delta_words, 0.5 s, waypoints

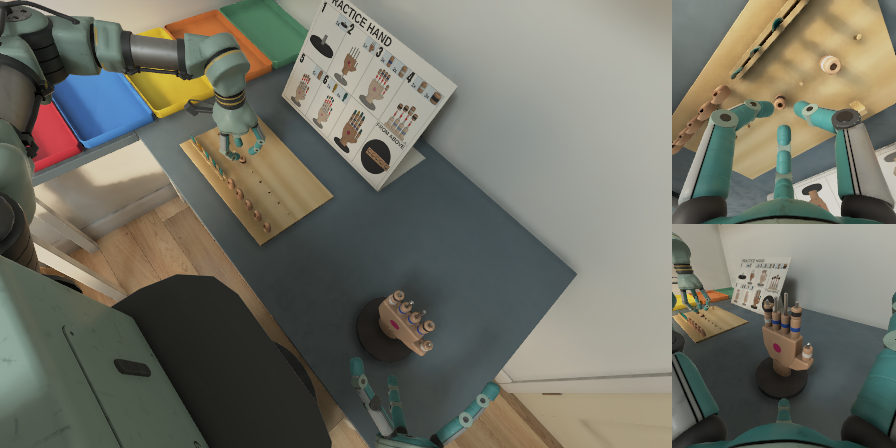R 178 526 34, 16 0 99, 86 50 -14, 142, tips 0 -109 127, 96 55 129, -96 55 129. L -159 636 530, 0 100 0, -48 0 88, 27, tips 0 22 147, 19 -11 147, -19 -11 147. Base. Camera 690, 10 88 46, 99 -11 0

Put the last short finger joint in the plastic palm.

R right 0t500500500i500500500m500500500 L left 3 down 31 near 5 tipaway 0 close 1t500499500i500500500m500500500 B500500500
